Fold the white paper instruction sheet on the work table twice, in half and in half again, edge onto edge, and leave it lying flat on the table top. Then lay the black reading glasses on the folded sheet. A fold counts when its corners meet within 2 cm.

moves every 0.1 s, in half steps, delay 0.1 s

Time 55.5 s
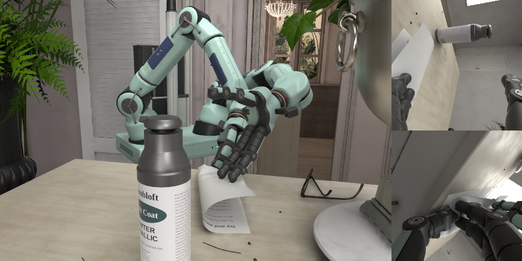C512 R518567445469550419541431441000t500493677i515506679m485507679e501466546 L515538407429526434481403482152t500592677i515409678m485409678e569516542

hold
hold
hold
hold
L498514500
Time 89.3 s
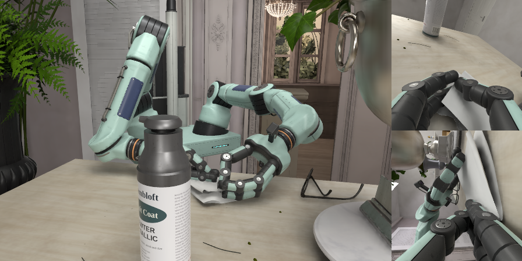C512 R508563440595513473488599503000t500523675i515525691m485525691e468481501 L518565412425537446434458563000t500507675i515494677m485492677e566534538

Rt500524483i500482497m500487498
Ri500480496m500486498
Rt500524483i500479495m500484497
Rt500523484i500477494m500481496
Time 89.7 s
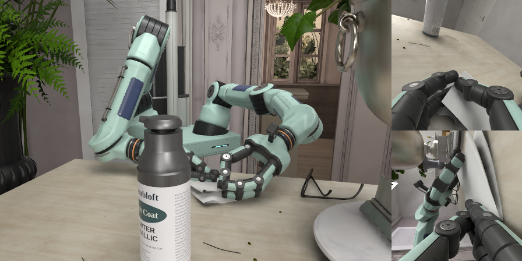C512 R508563440595513473488599503000t500523676i515523691m485524691e468481501 L518565412425537446434458563000t500507675i515494677m485492677e567534538

Rt500523485i500477494m500479495
Rt500523484i500476493
Rt500521486i500475492m500478495
R498512500t500522485i500474492m500472492 L500498498t500497498i500501499m500503498
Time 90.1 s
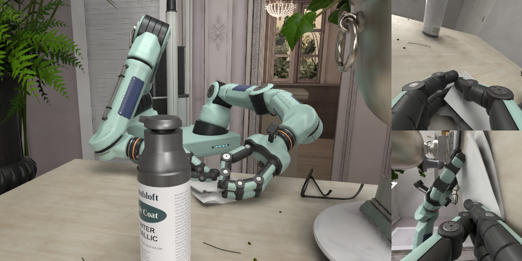C512 R508563440595514473486599503000t500524675i515521690m485523691e469480502 L518565412425537446434458563000t500507675i515494677m485492677e567534538

R498514500t500520487i500474492m500470492 L503490496500496500500t500504500i500495500m500498499
R498516500t500522485i500473492m500469491 L513484494500492500500t500510501i500490501m500492500
Rt500520487i500472491m500469491 L528482492500486500500t500511502i500489502m500491501
Rt500522485i500472491m500468491 L542484492502480500500
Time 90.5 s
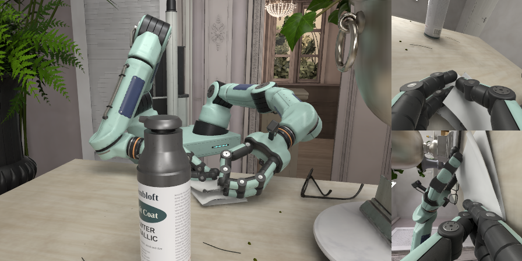C512 R509563440595514473486599503000t500523676i515520690m485521690e469480502 L520562411427537443432458560003t500513676i515488677m485488677e571530540

Rt500521486i500471491m500467490 L552480494500478500500t500502501i500498501m500498501
R498502500t500523485i500470491m500466490 L549472500496478487500t500503500i500497500m500497500
R498482500t500521486i500469490m500465489 L533462507491480468500t500506500i500494500m500494500e540414539
R494462499501502494500t500522485i500468490m500472493 L524454514487482453500t500507500i500493500m500493500e520394540
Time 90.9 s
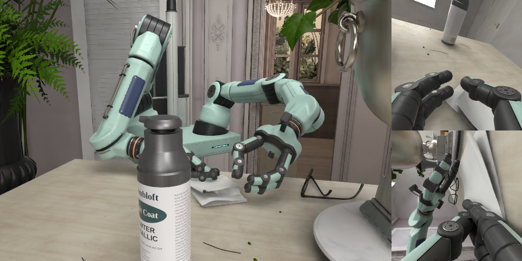C512 R508562440595515473486599503000t500523675i515520690m485521690e469479503 L530558410439540431421464549014t500519677i515482678m485482678e582517547

R486452500499508496500t500521486i500473493m500485497 L524450518488482448500i500495500m500495500e490378537
R476452498498512498500t500522485i500490498m500489498 L527452520491482444500t500502500e458368536
R460458494500522498500t500521486i500494499m500488498 L530456525497484443500e432370534
R445460491502530500500i500493499m500487498 L538460528503484440500e414382531
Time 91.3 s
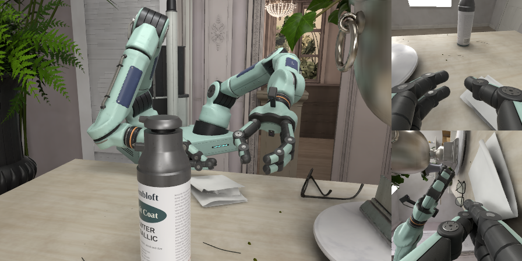C512 R504553439593513466488599504000t500524675i515524691m485524691e466471509 L536548414466552421408501540026t500525677i515476678m485476678e576492555

R435464490502538502500t500520484i500492500m500487499e495458542 L546460531510484439500e405400528
R430470483502542502500t500518486i500492499m500488499e501462543 L551462534516486438500
R429480475502544502500t500518485i500492499m500489499e504472537 L555468535522488439500
R428490466502544502500t500521482m500493499e509482530 L555478535529488442500
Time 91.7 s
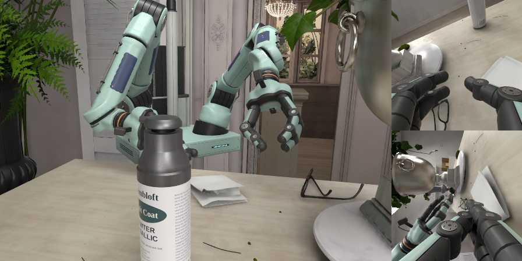C512 R488546435578515439488599509000t500524675i515526691m485527692e465463518 L548540422503566425416542534026t500525677i515476678m485476678e559475560

R429498463502546502500i500495500m500491499 L556494533535490447500
R429500461502546502500t500521481 L558510531540494452500
R448500472502536502500t500522480i500496500m500491499 L560522530545496458500
R476500486t500523478i500494499m500492499 L558530527548498467500
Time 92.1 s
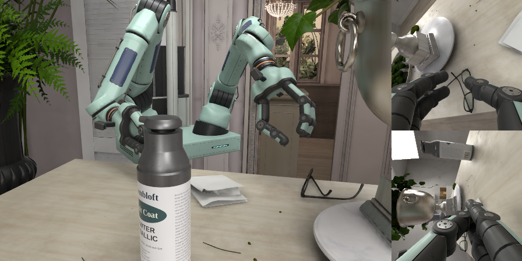C512 R474545427556517419490599514000t500523674i515526692m485526692e469461522 L562541429531578446432558544026t500525677i515476678m485476678e549478555

Rt500522479i500493499m500493499 L551534524544500475500
Rt500524477 L530524515529500484500
Rt500523478
Rt500525476 L497502504504498499500
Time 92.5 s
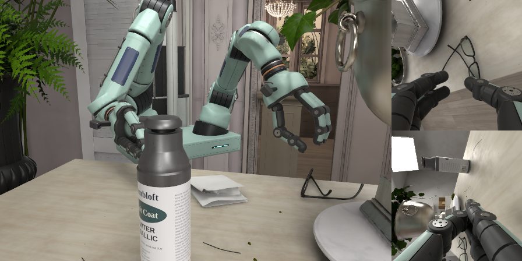C512 R473545426554517418490599514000t500521674i515525691m485524691e469461522 L569545433540583462438555556026t500525677i515476678m485476678e545487548

Rt500522480
Rt500524478
R500500500t500525477m500496500
Rt500525478
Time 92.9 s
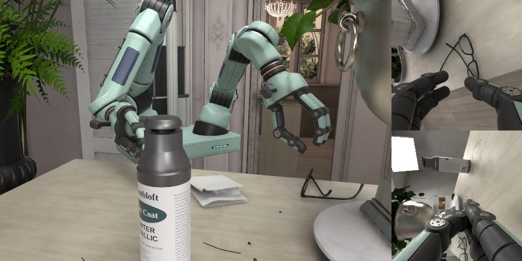C512 R473545426554517418490599514000t500520674i515523691m485523691e469461522 L569546433540584463438555557026t500525677i515476678m485476678e545488548

Rt500525477i500496500 L500514498502498502500
Rt500524478 L503540494505494507500
Rt500524477 L503558492509490509500
Rt500523478 L504558490509492509500
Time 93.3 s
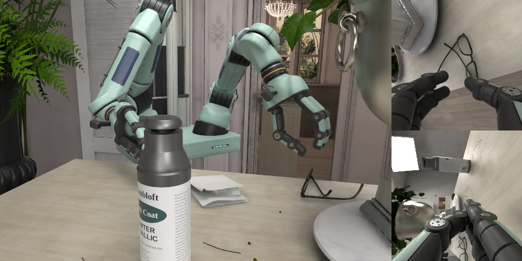C512 R473545426554517418490599514000t500521673i515523691m485523691e469461522 L569553432538587468434550556026t500525677i515476678m485476678e544495544

L503548494505494505500
L502540498
L500534500
L500532500
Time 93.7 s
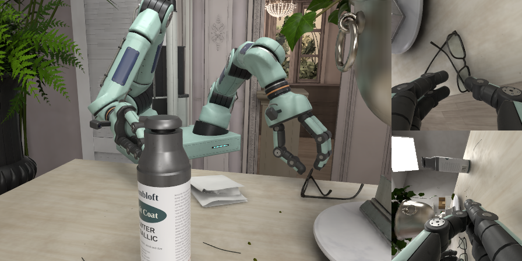C512 R473545426554517418490599514000t500520673i515523691m485523691e469461522 L570562432537588471431547555026t500525677i515476678m485476678e544502541

L500524500
L500512500
hold
hold
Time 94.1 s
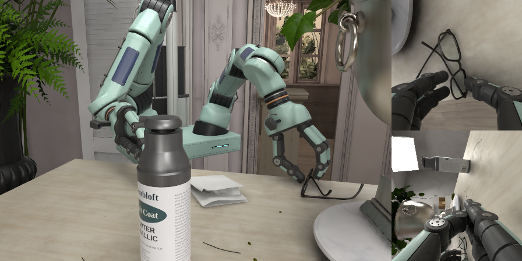C512 R473545426554517418490599514000t500521673i515523691m485523691e469461522 L569565432537588471431547555025t500524676i515476678m485476678e545502541

Lt500497500i500504500m500503500
Lt500495500i500506500m500505500
hold
Rt500523479 Lt500495500i500506500m500505500
Rt500524478 Lt500495500i500506500m500505500
Rt500523479 Lt500495500i500506500m500505500
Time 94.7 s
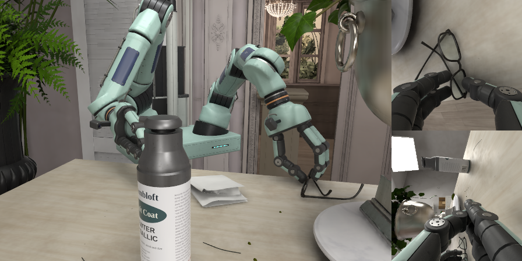C512 R473545426554517418490599514000t500521673i515523691m485523691e469461522 L569565431537588471431547555013t500518676i515483678m485482678e545502541

Lt500495500i500506500m500505500
Lt500501500i500506499m500505500
Rt500524479 Li500506499m500505500
Rt500523479i500497500 Lt500502500i500501500m500505500
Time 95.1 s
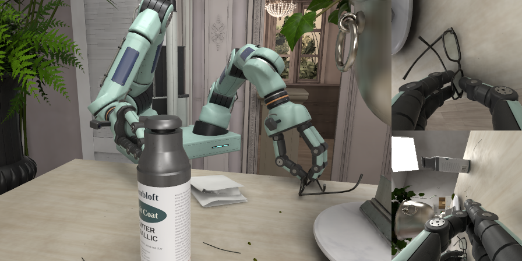C512 R473545426554517418490599514000t500521673i515523691m485523691e469461522 L569565431537588471431547555005t500516677i515490678m485487678e545502541

Rt500524479 Lm500505500
Rt500523479 Lt500496499i500502499m500501499
Rt500524479 Lt500493498i500504498m500502498
Rt500523479 Li500505498m500502498
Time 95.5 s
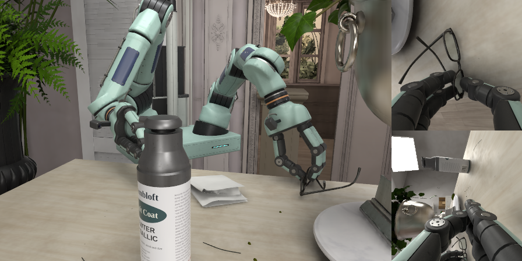C512 R473545426554517418490599514000t500520673i515524691m485523691e469461522 L570565431537588471431547555003t500516677i515491678m485491678e545502541

Rt500524479 Lm500504498
Rm500497500
hold
hold
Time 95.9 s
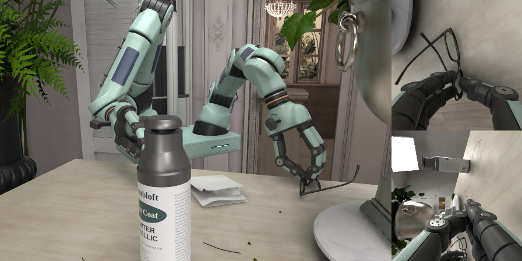C512 R473545426554517418490599514000t500521673i515524691m485524691e469461522 L570565431537588471431547555001t500515676i515492678m485490677e545502541

L496472499498502500500
L488446500496506497500
L471438502496514497500
L453452501498520498500
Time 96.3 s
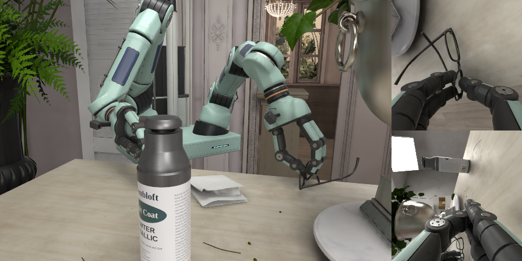C512 R473545426554517418490599514000t500520673i515524691m485524691e469461522 L568558431537587468434549556001t500515676i515492678m485491677e544496543

L431466501500526498500
L413476500502534500500
L402482503502538502500
Rt500524479 L404490503502538502500
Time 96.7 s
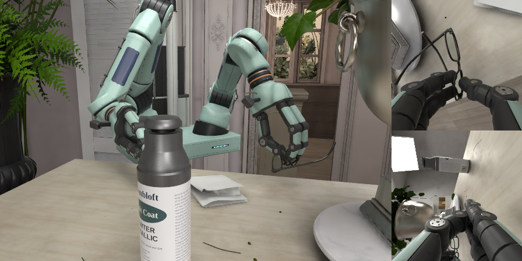C512 R473545426554517418490599514000t500520673i515524691m485524691e469461522 L552551431530587461448549570001t500515676i515492678m485491677e541488547

L403496501502540502500
L401504499504540503500e495494503
L407510500504540503500e498502498
L415516501504538503500
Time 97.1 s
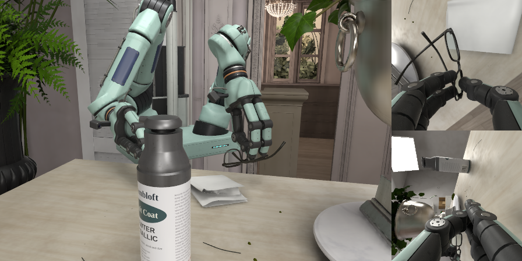C512 R473545426554517418490599514000t500520673i515524691m485524691e469461522 L528551431515588456472547584001t500515676i515492678m485491677e539486548

L431524501506528503500
L447530500506520503500
L474524498
hold
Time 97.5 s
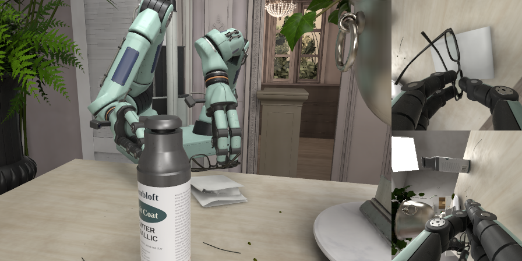C512 R473545426554517418490599514000t500520673i515524691m485524691e469461522 L517557431507590457486544589001t500515676i515492678m485491677e536489546

hold
Lt500495498m500503500
L500502502
L499516506
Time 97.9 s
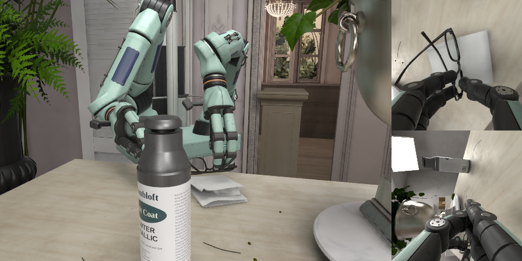C512 R473545426554517418490599514000t500520673i515524691m485524691e469461522 L517557431507590457485544589001t500515676i515492678m485491678e537489546

L496530512
L498532510
L499522504
L500510502
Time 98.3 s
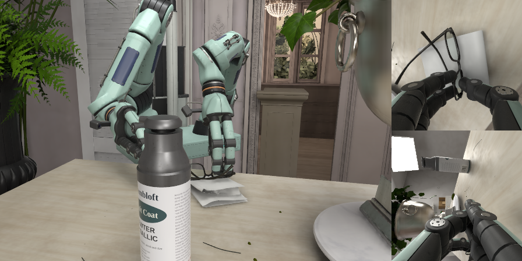C512 R473545426554517418490599514000t500520673i515524691m485524691e469461522 L516563433507590457485544589001t500515676i515492678m485491678e538488547

L500504502
hold
L500500500
Li500503499
L500498498t500498500i500501500m500501500
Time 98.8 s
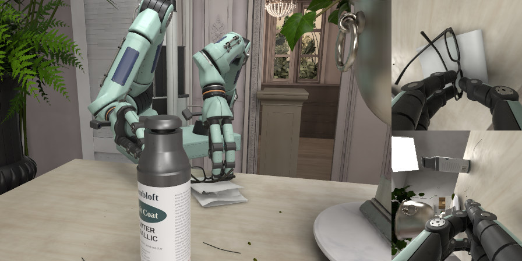C512 R473545426554517418490599514000t500520673i515524691m485524691e469461522 L516563433507590457485544589001t500515676i515492678m485491678e538488547

L501498496t500501500i500499500m500499500
L501498496
L501498496t500501500i500499500m500499500
Lt500501500i500499500m500499500
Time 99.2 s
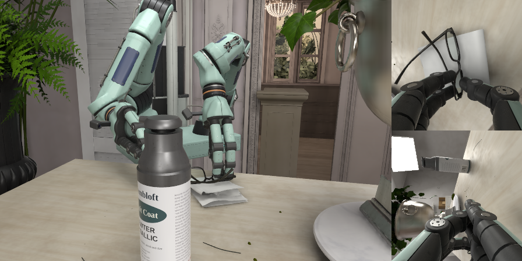C512 R473545426554517418490599514000t500520673i515524691m485524691e469461522 L516563432507590457485544589004t500516677i515490678m485489679e538489546

Lt500503500i500497500m500497500
Lt500508500i500491500m500492500
Lt500510500i500488500m500489500
Lt500508500i500489500m500490500
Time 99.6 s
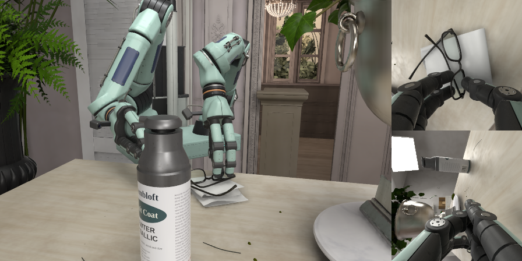C512 R473545426554517418490599514000t500520673i515524691m485524691e469461522 L516563432507590457485544589018t500523677i515483678m485482678e538489546

Lt500504500
Lt500500499
Lt500499500
L500488500
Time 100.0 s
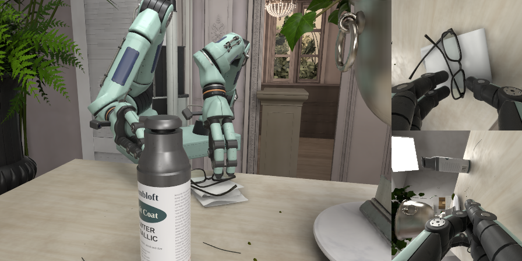C512 R473545426554517418490599514000t500520673i515524691m485524691e469461522 L516563432507590457485544589027t500526676i515476678m485476679e538489546

L500462500
L500440502498502500500t500503500i500496500m500496500
L503432505t500506500i500493500m500493500
R498492502 L513434510494502499500
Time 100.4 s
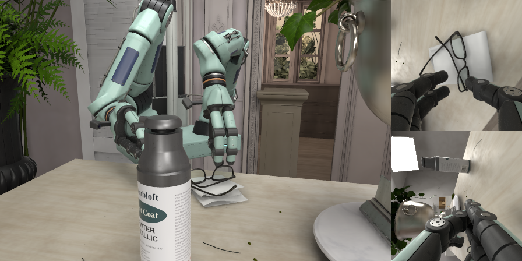C512 R473545426554517418490599514000t500520673i515524691m485524691e469461522 L517552432507590456486545588033t500528677i515473678m485473679e537486548

R495478505500502500500 L525436522486502498500
R492466511498504500500 L537436534480504497500t500501500i500499500m500499500
R492464513 L550446542480506497500t500504500i500497500m500497500
R488466510498502498500 L558460544480508499500t500505500i500495500m500495500
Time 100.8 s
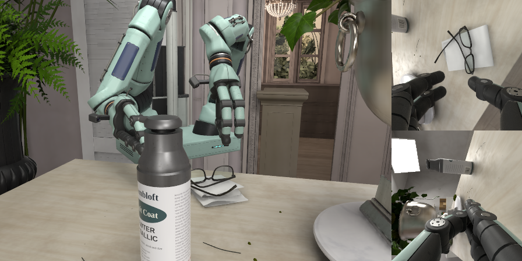C512 R471539428553516417491599513000t500520673i515524691m485524691e468457527 L524539438507583445490556583040t500532677i515469678m485469679e546471560

R489466508498502498500 L566470547480510499500e572440580
R488462510496504497500 L574472554478510499500e574446584
R493468509 L582476557478510499500t500501500
R495484505 L586476560478512499500
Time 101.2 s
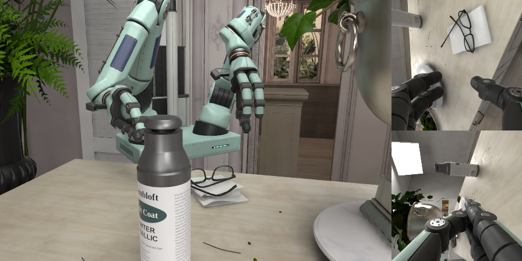C512 R469532430551514415493599512000t500520673i515524691m485524691e466453533 L539533449504573432496569573049t500536677i515465678m485465679e560459579

L571482550482510499500
L538490528
hold
hold
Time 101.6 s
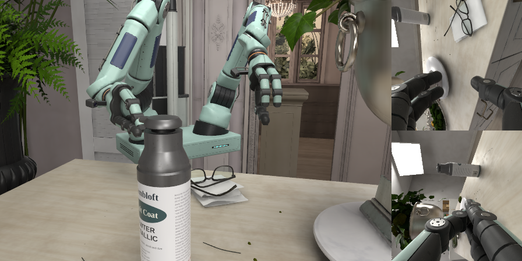C512 R469532430551514415493599512000t500520673i515524691m485524691e466453534 L548530456501567426500574567049t500537677i515465678m485465679e566454589

L500500498500500500500
L502500500
hold
L501506494496504501500t500497500i500503500m500504500
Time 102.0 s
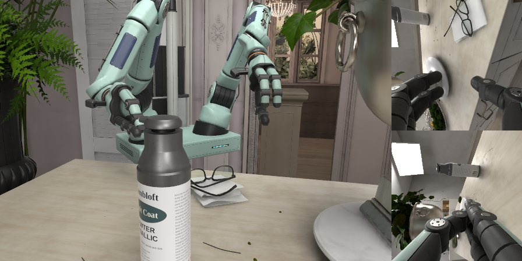C512 R469532430551514415493599512000t500520673i515524691m485524691e466453534 L548530455501567426500574567049t500537677i515465678m485465679e566454589

L505518483488512502500t500493500i500507500m500508500
L508528473484518501500t500490500i500510500m500506500
L507532469482520501500t500495500i500505500m500506499
L503534470481522503500t500495500i500505500m500506500
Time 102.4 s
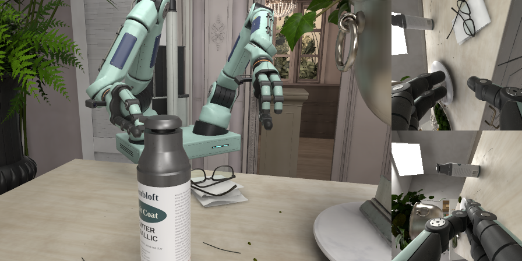C512 R469532430551514415493599512000t500520673i515524691m485524691e466453534 L550535450492559419506581558033t500528677i515473678m485472678e568457586

L502530474481520505500t500498499i500502499m500504499e463506468
L506526475481518505500t500494499i500504499m500505499e465510464
L504522472481518503500t500499500i500502500m500501500
L509528469481520505500t500498500i500501500m500502500
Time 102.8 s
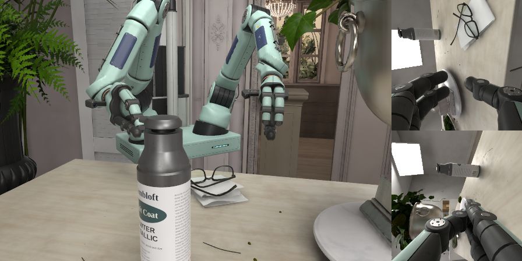C512 R468532430551514415493599512000t500520673i515524691m485524691e466453534 L550541443477546414511589545025t500524676i515476678m485477678e564460579

L508540459474526508500t500501501m500500501
L506550448468532511500
L503552444468534513500m500499500
L502546446471534516500
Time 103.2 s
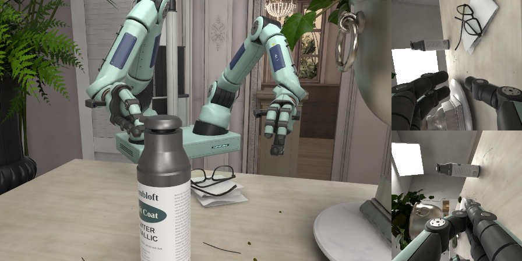C512 R469532430551514415493599512000t500520673i515524691m485524691e466453534 L550550434457528414512596525026t500525677i515476678m485477678e575477565

L500532464478524513500
L501516484
L498502498
hold
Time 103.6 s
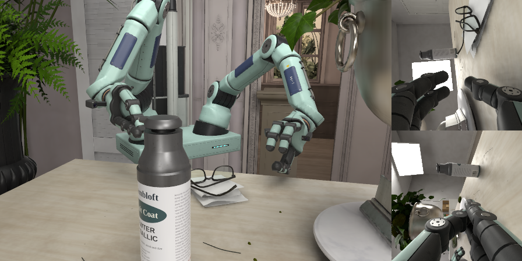C512 R469532430551514415493599512000t500520673i515524691m485524691e466453534 L550554429447518417509598515026t500525677i515476678m485476678e580489559

hold
hold
L489478506506486489500
L480458513512470476500
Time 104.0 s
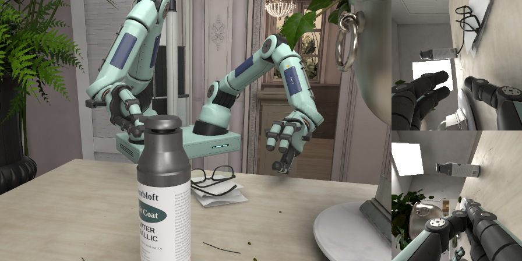C512 R469532430551514415493599512000t500520673i515524691m485524691e466453534 L550553430451520415511598517026t500525677i515476678m485476678e578486560

L473452518515466472500
L477466517516470476500e426422535
L482476511515474480500e425440527
L482478509515476482500
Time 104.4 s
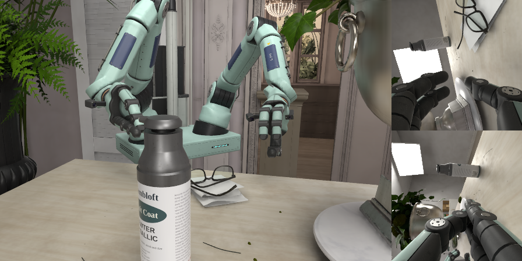C512 R469532430551514415493599512000t500520673i515524691m485524691e466453533 L546545432474535410523593530026t500525677i515476678m485476678e563469567

L478478509515476482500
L475478506517476484500
L471482506519476485500
L471484506519476485500
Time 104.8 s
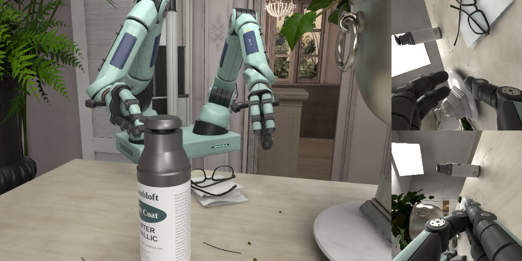C512 R469532430551514415493599512000t500520673i515524691m485524691e466453533 L540541434496549413527584546026t500525677i515476678m485476678e543461570

L469484503519476485500
L465488501520474487500
L460492498522474487500
L456496497524474488500
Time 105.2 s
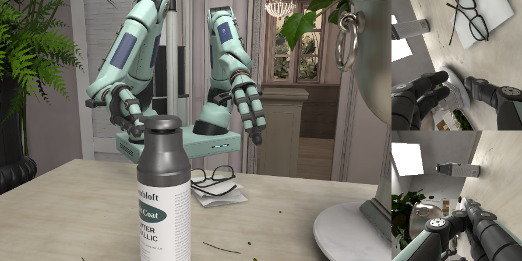C512 R469532430551514415493599512000t500520673i515524691m485524691e466453533 L535540434512560421525576560026t500525677i515476678m485476678e522462571

L456498497524474490500
L458502495524474492500
L462504494523476494500
L462506494523478496500
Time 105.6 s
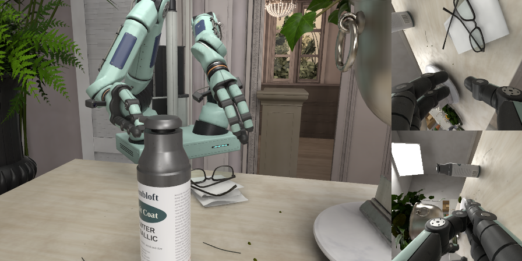C512 R468532430551514415493599512000t500520673i515524691m485524691e466453534 L526540434530572438516561578026t500525677i515476678m485476678e510470565

L464508494521480497500
L471514493516484499500
L477516492514488500500
L481516493512488502500
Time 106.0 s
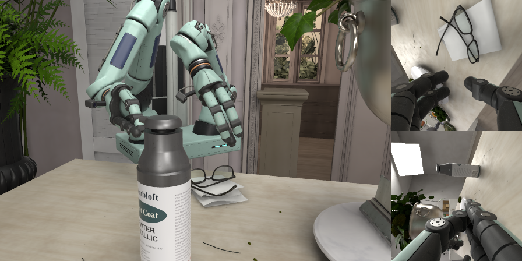C512 R468532430551514415493599512000t500520673i515524691m485524691e466453534 L520543433537578450508551585026t500525677i515476678m485476678e506483556

L481516491512488502500
L481516493512490502500
L485514496508492501500
L494506499504496501500
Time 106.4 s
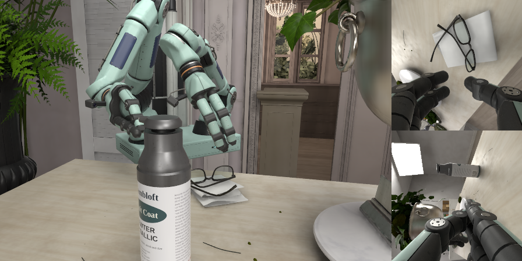C512 R469532430551514415493599512000t500520673i515524691m485524691e466453534 L516547432539583459500544590026t500525677i515476678m485476678e506496548

hold
hold
L500530502
L500556502
